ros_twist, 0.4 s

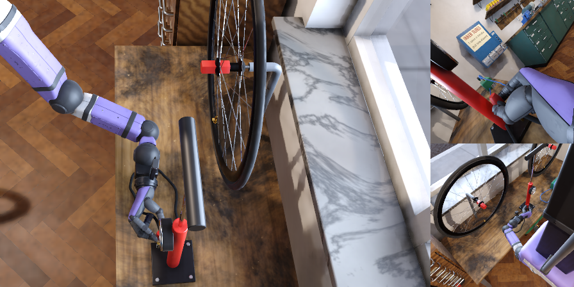R 460 396 108, 82 55 -13, 56 -83 0, 16, tips 16 27 123, 17 59 122, 7 58 123, -8 28 64, -17 31 56. Base. Camera 830 351 1282, -47 17 -86, 11 98 13

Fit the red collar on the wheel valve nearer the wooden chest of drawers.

twist: {linear: {x: -0.106, y: -0.013, z: 0.023}, angular: {x: 0.02, y: -0.01, z: 0.60}}
gripper: {position: 0.001}
thumb: {thumb_x: 0.000, thumb_y: 0.000, thumb_z: 0.000}
index: {index_x: 0.000, index_y: 0.000, index_z: 0.000}
middle: {middle_x: 0.000, middle_y: 0.000, middle_z: 0.000}
ring: {ring_x: 0.000, ring_y: 0.000, ring_z: 0.000}
little: {little_x: 0.000, little_y: 0.000, little_z: 0.000}
cmd_vel: {linear: {x: 0.000, y: 0.000}, angular: {z: 0.000}}
